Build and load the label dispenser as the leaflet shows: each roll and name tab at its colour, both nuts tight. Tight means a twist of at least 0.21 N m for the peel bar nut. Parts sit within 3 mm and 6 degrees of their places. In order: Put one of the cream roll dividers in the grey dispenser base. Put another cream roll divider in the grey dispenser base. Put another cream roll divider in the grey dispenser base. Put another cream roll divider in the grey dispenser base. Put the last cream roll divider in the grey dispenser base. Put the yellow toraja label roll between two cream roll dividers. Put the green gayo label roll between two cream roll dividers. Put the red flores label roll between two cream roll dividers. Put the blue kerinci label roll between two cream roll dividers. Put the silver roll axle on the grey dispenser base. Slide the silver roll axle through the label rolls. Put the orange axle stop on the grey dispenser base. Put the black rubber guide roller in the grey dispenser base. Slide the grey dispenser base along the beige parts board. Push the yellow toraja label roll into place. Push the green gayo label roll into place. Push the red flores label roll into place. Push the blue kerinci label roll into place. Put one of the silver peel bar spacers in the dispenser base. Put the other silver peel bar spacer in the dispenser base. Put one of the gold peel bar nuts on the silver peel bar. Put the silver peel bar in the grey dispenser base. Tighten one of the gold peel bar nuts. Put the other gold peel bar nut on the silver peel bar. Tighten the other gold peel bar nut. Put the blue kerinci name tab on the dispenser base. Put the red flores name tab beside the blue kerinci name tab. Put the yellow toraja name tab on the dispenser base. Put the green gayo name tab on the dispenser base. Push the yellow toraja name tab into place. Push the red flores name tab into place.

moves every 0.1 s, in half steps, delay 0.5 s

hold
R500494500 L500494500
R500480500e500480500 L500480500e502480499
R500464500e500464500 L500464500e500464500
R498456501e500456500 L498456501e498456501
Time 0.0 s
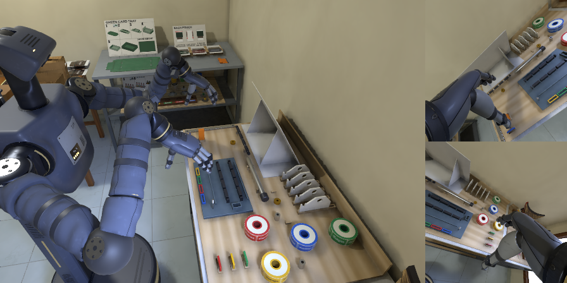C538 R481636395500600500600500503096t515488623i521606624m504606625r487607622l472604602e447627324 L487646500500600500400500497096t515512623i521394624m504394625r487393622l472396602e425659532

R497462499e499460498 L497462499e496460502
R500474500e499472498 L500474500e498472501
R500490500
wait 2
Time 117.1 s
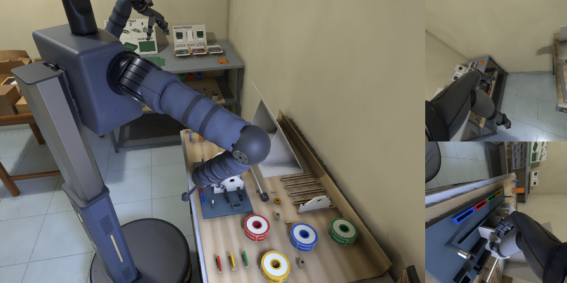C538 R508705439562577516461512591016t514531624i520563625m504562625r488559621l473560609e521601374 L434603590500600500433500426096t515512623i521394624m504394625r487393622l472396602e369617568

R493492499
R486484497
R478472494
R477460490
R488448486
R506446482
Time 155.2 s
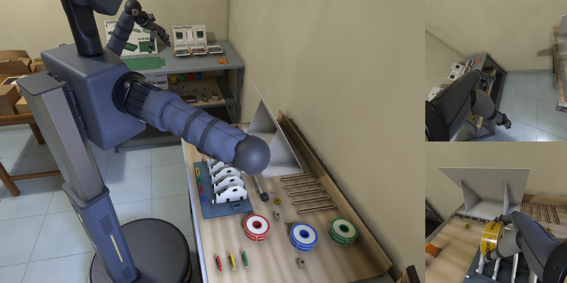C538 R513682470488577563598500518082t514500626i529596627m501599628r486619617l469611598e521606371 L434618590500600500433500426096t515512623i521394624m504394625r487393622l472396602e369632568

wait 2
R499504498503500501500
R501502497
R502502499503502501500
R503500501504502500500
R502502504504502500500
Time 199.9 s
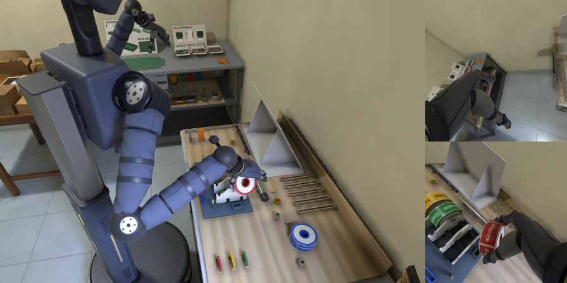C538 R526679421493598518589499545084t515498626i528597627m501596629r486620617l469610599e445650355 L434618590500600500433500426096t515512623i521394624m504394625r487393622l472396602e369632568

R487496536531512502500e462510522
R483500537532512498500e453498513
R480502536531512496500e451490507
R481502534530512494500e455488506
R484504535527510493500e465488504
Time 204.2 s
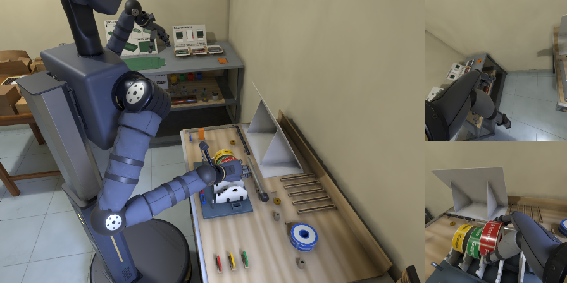C538 R516689447497574567597487518084t514498626i529597627m501596629r486620617l469610599e430652361 L434618590500600500433500426096t515512623i521394624m504394625r487393622l472396602e369632568

R498510501
R498510501
R498510501
R499510498
R499510498
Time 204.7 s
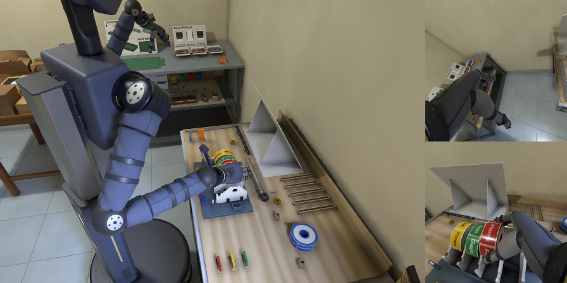C538 R516693447498574567597487518084t514498626i529597627m501597629r486620617l469610599e431652362 L434618590500600500433500426096t515512623i521394624m504394625r487393622l472396602e369632568

R499510498
R500508500
R500506500
R500506500
R499506498
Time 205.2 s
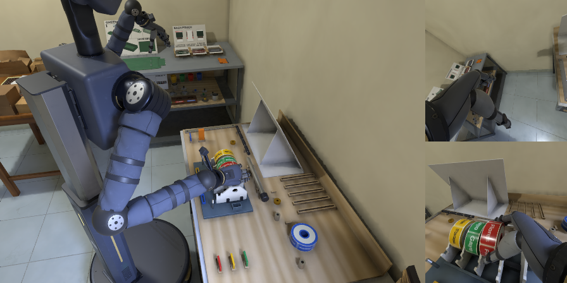C538 R516696447498574567597486518084t514498626i529597627m501596629r486620617l469610599e431653362 L434618590500600500433500426096t515512623i521394624m504394625r487393622l472396602e369632568

hold
R500502500
R500502500
R497504499
R499504498
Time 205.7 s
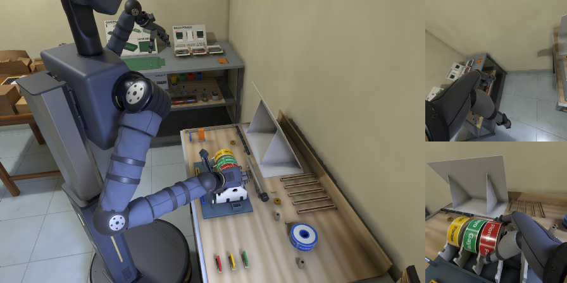C538 R516698447498574567597487518084t514498626i529597627m501596629r486620617l469610599e431653362 L434618590500600500433500426096t515512623i521394624m504394625r487393622l472396602e369632568

R499506498e493506509
R500506500
R500498500e503498497
hold
hold
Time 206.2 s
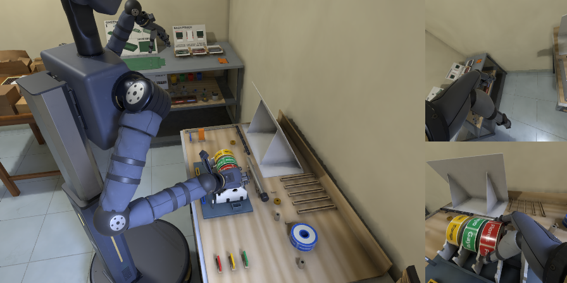C538 R516699447498574567597487518084t514498626i529597627m501597629r486620617l469610599e432653361 L434618590500600500433500426096t515512623i521394624m504394625r487393622l472396602e369632568

hold
hold
hold
hold
hold
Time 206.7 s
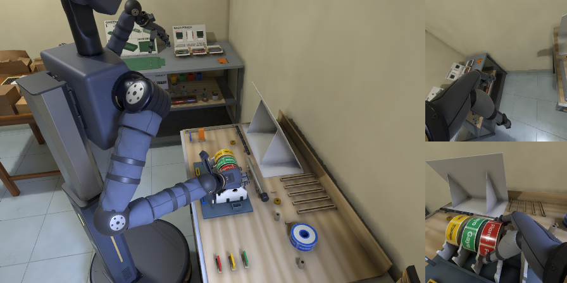C538 R516699447497574567597487518084t515498626i529597627m501597629r486620617l469610599e432653362 L434618590500600500433500426096t515512623i521394624m504394625r487393622l472396602e369632568

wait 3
Rt498505501i500501500m500507500
Rt496489496i502513495m499515497
Rt496484495i503513495m500515497
Rt498482494i503513495m499515496
Rt500494498i496503499m502508498
Rt501502501i493501500m502503499
Ri493501500m503499500
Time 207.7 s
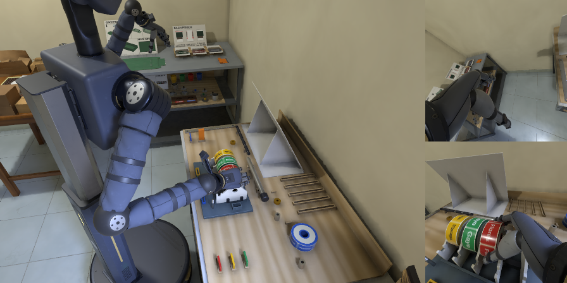C538 R516699447498574567597487518087t513498626i529599626m501600629r486620617l469610599e432653362 L434618590500600500433500426096t515512623i521394624m504394625r487393622l472396602e369632568

Ri495502499
Rm501499499
hold
hold
R500492500
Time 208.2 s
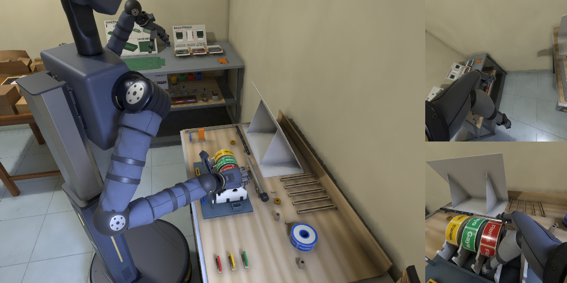C538 R516699447498574567597487518096t512484621i526612622m502616625r486620617l469610599e432653362 L434618590500600500433500426096t515512623i521394624m504394625r487393622l472396602e369632568

R499480498m501500500
R498468496498500501500
R498460496497500499500
R504452488492498497500
R508448477486496493500
R514452466478492489500
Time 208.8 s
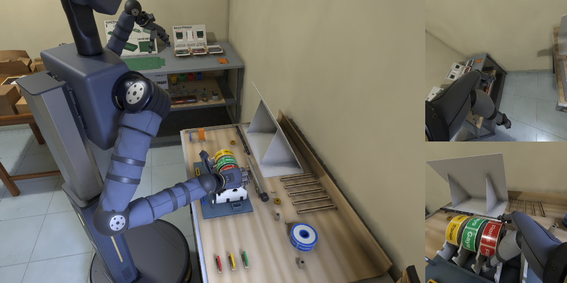C538 R516699447498574567597486518096t512486622i522611622m503615624r486620617l469610599e432653362 L434618590500600500433500426096t515512623i521394624m504394625r487393622l472396602e369632568

R520462459473490487500
R533476459471490486500
R540492460471492486500
R544500460472492485500
R542502461472492485500
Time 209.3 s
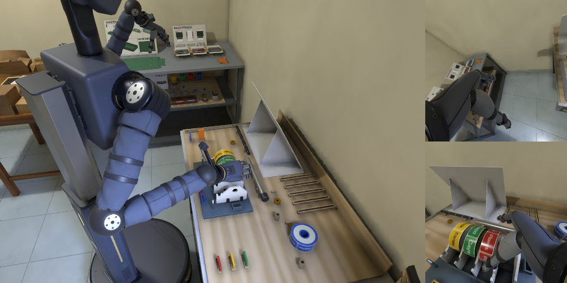C538 R517688444499578563597485520096t512486622i522611622m504615624r486620617l469610599e430651360 L434618590500600500433500426096t515512623i521394624m504394625r487393622l472396602e369632568

R544502460470492484500
R543502458471490486500
R542500459471490486500
R540500460471492486500e522496495
R542500459472492484500e515510505
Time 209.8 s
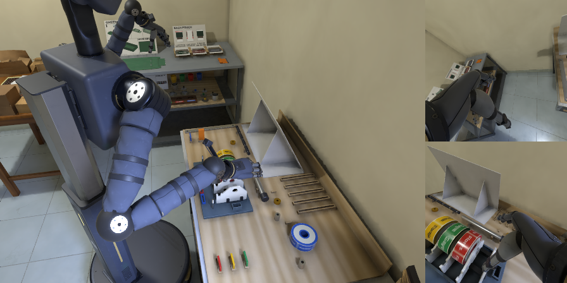C538 R526683432505591541592480533096t512486622i522611622m504615624r486620617l469610599e439645353 L434618590500600500433500426096t515512623i521394624m504394625r487393622l472396602e369632568

R542498459472492484500
R542500459471492486500
R542502461471490486500
R543510463471490486500
R542516465471492486500
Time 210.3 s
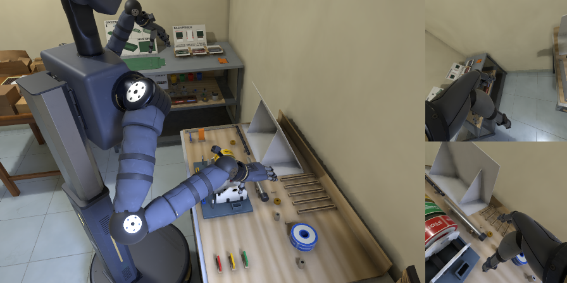C538 R538683420515598516586479546096t512486622i522612622m504615624r486620617l469610599e449641349 L434618590500600500433500426096t515512623i521394624m504394625r487393622l472396602e369632568

R539524469472492485500
R539528469472492485500
R541530468470492484500
R543532467470490484500
R545532467472490485500
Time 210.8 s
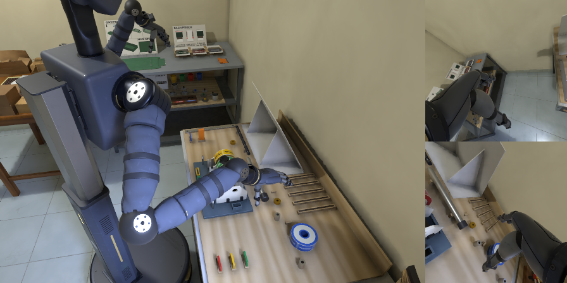C538 R550684408528596492579482559096t512486622i522612622m504615624r486620617l469610599e456639347 L434618590500600500433500426096t515512623i521394624m504394625r487393622l472396602e369632568

R545532467472492485500
R545532468471492486500
R544530471471492486500
R535524475478492488500
R522518480485494491500
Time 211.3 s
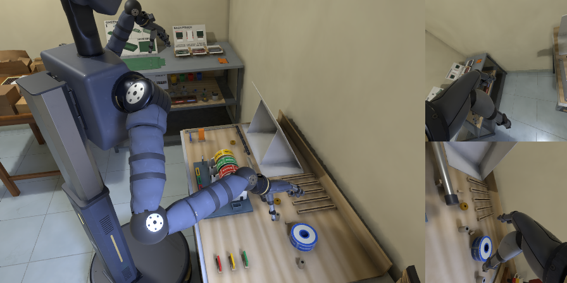C538 R562691399543585470572489569096t512486622i522612622m504615624r486620617l469610599e462641349 L434618590500600500433500426096t515512623i521394624m504394625r487393622l472396602e369632568

R509510490492498497500
R503502497
hold
hold
hold
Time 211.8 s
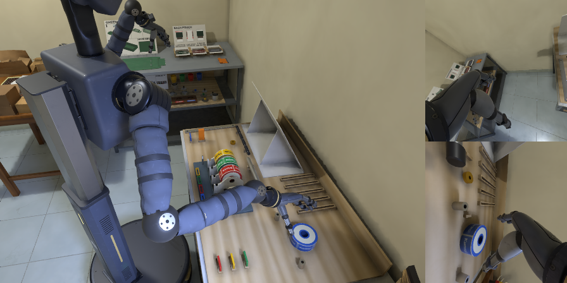C538 R574699390555570454565499576096t512486622i522612622m504615624r486620617l469610599e467645352 L434618590500600500433500426096t515512623i521394624m504394625r487393622l472396602e369632568

R503508497
R506516493
R509526490499498498500
R509534490
R508538493
R505534496
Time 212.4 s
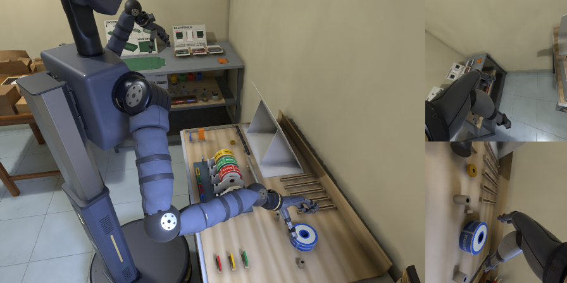C538 R575700389557567452564500576096t512486622i522612622m504615624r486620617l469610599e467646353 L434618590500600500433500426096t515512623i521394624m504394625r487393622l472396602e369632568

R501532497
R499530498
R500524500
R500516500
R500508500
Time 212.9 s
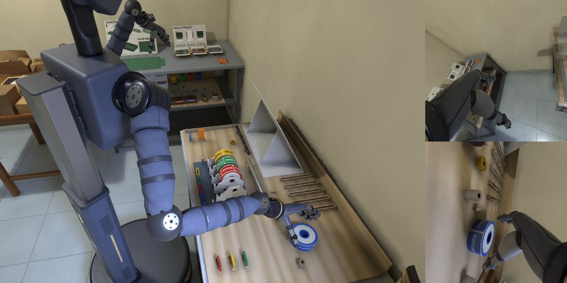C538 R578708387557566452564500577096t512486622i522612622m504615624r486620617l469610599e468649356 L434618590500600500433500426096t515512623i521394624m504394625r487393622l472396602e369632568

hold
hold
Ri499493502m500490501
Rt502510502i500495502m499485503
Rt503517503i500485504m499485502
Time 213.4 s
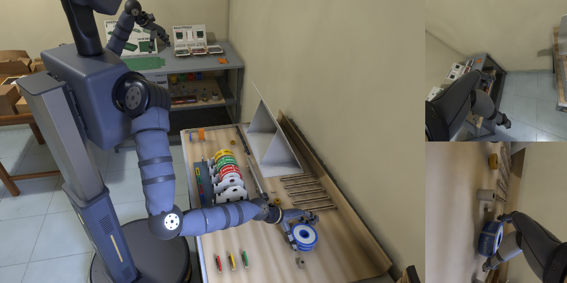C538 R578714386557566452564500577096t512486622i522612622m504615624r486620617l469610599e468653359 L434618590500600500433500426096t515512623i521394624m504394625r487393622l472396602e369632568

Rt504529505i502485504m498486502
Rt503529503i503485503m498489502
Rt502529503i505484503m499490502
Rt502529503i505484503m499490502
Rt502529502m500488501
Ri500485503
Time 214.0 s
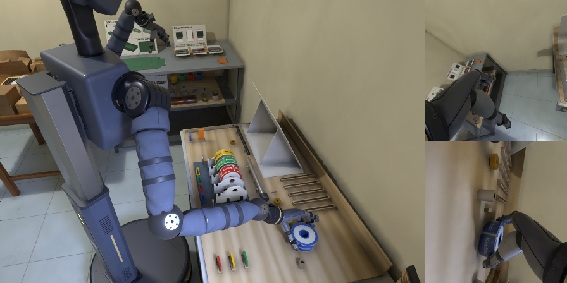C538 R578714386558566452564500577092t513494624i522602626m504601626r486620617l469610599e468653359 L434618590500600500433500426096t515512623i521394624m504394625r487393622l472396602e369632568

hold
hold
R500498500
R500490500501502502500
R497476499
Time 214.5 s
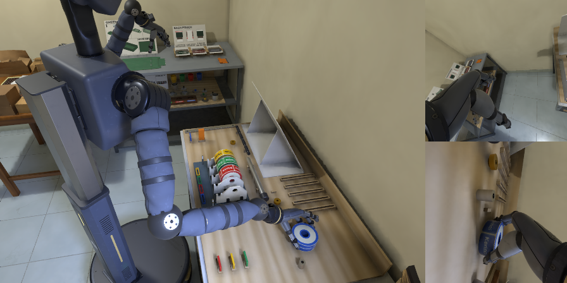C538 R578714386558566453564499577085t514498626i529599626m502597629r486620617l469610599e468653359 L434618590500600500433500426096t515512623i521394624m504394625r487393622l472396602e369632568

R497462499502502504500
R492442501505504507500
R487426505511508511500
R476430514515510515500
R466444523519512520500
R459458526524514521500
R457466526525514520500
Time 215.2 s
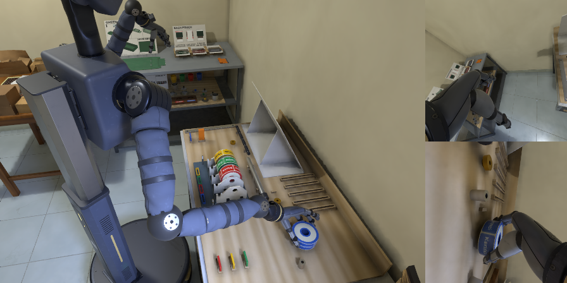C538 R577710386556568453565500576085t514498626i530599626m502597629r486620617l469610599e468650356 L434618590500600500433500426096t515512623i521394624m504394625r487393622l472396602e369632568

R454470525524514521500
R457472526524514521500e484500498
R457474526524514521500e476516505
R455474527525514520500
R453474528525514520500
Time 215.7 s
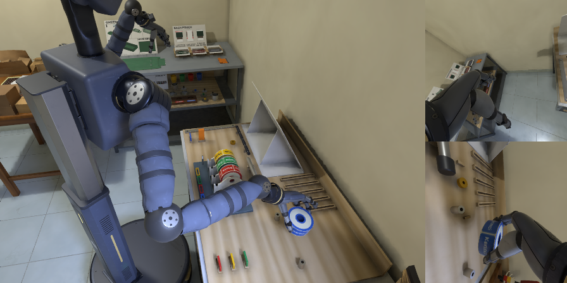C538 R569695391541582460572499570085t514498626i530599626m502597629r486620617l469610599e469638348 L434618590500600500433500426096t515512623i521394624m504394625r487393622l472396602e369632568

R454474525525514520500e488488492
R458476524525514520500
R460480523527512517500
R464484523528512516500
R466488523529512514500
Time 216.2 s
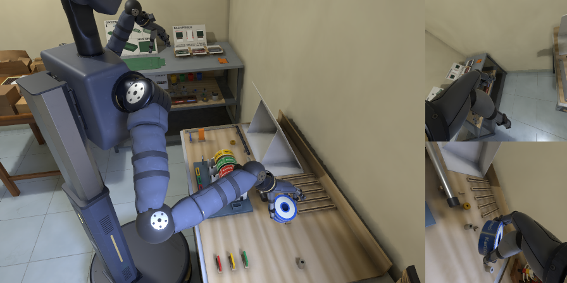C538 R557688398520595476580498560085t514498626i530598626m502597629r486620617l469610599e464638347 L434618590500600500433500426096t515512623i521394624m504394625r487393622l472396602e369632568

R467490524529512514500
R465492525529512514500
R465492525529512514500
R464492523531512513500
R464490523529512514500
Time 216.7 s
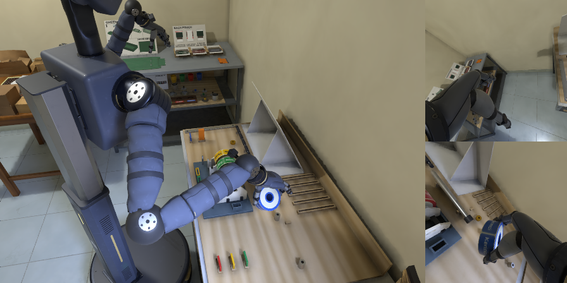C538 R545683406501600499587499549085t514498626i530598627m502597629r486620617l469610599e459638346 L434618590500600500433500426096t515512623i521394624m504394625r487393622l472396602e369632568

R465490525529512514500e463508509
R462494529531512511500
R459498532531512507500
R459498538531514502500
R463498541532514498500
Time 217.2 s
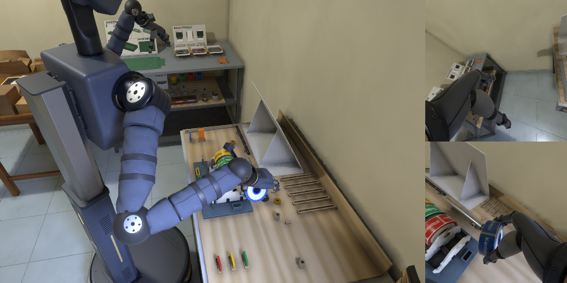C538 R535680414491596527592498538085t514498626i530598627m502597629r486620617l469610599e449642349 L434618590500600500433500426096t515512623i521394624m504394625r487393622l472396602e369632568

R465500540531512496500
R469502536526510496500
R482508529516506498500
R490512523509504501500
R496512517
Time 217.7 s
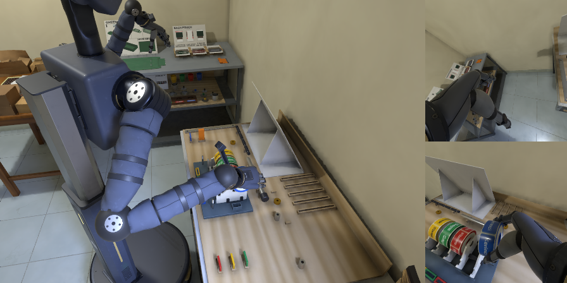C538 R525679423488583554596497527085t513498626i530598627m502597629r486620617l469610599e436646354 L434618590500600500433500426096t515512623i521394624m504394625r487393622l472396602e369632568

R497510510
R498506505
hold
hold
hold
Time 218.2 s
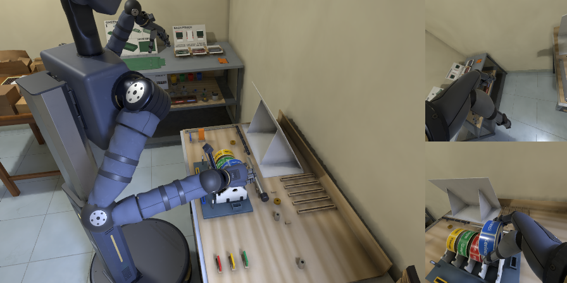C538 R518680432495571570598490518085t513498626i530598627m502597629r486620617l469610599e423651364 L434618590500600500433500426096t515512623i521394624m504394625r487393622l472396602e369632568

hold
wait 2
R501500497499500498500
hold
R503500497497500499500
R503500497
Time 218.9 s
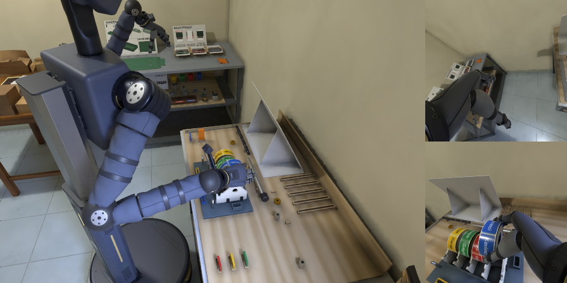C538 R518681434495571570598490517085t513498626i530598627m502597629r486620617l469610599e423652365 L434618590500600500433500426096t515512623i521394624m504394625r487393622l472396602e369632568

R503500497497502499500
R503502497496502500500
R504500498
hold
R502502499
R499506498
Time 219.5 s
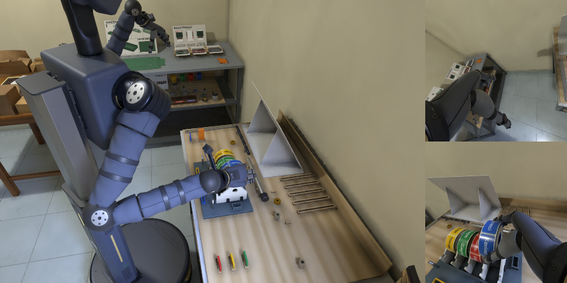C538 R519682433495572569598490517085t513498626i530598627m502597629r486620617l469610599e423652365 L434618590500600500433500426096t515512623i521394624m504394625r487393622l472396602e369632568

R497510499
R498510501
R498510501
R500510500
R500510500
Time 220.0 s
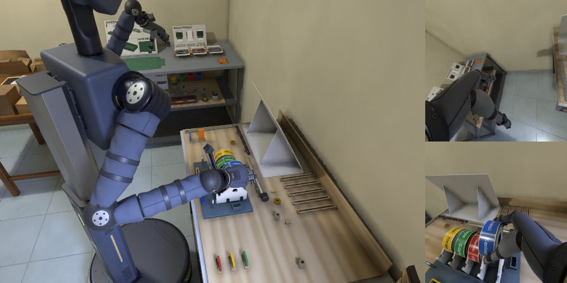C538 R519682433496574568598490517085t513498626i530598627m502597629r486620617l469610599e424652365 L434618590500600500433500426096t515512623i521394624m504394625r487393622l472396602e369632568

R500510500
R500510500
R500510500
R499510498
R499512498
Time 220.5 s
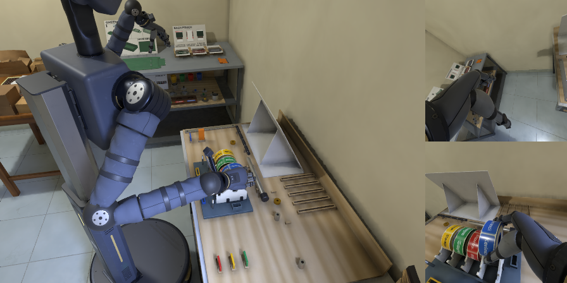C538 R519685433496574568598490517085t513498626i530598627m502597629r486620617l469610599e423653366 L434618590500600500433500426096t515512623i521394624m504394625r487393622l472396602e369632568

R500512500
R502512499
R502512499
R500510500
R500510500
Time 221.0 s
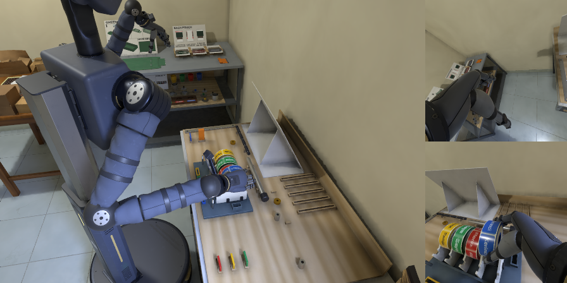C538 R519689433496574568598490517085t513498626i530598627m502597629r486620617l469610599e423653366 L434618590500600500433500426096t515512623i521394624m504394625r487393622l472396602e369632568

R500510500
R500510500
R498510501
R498510501
R498510501e502496495
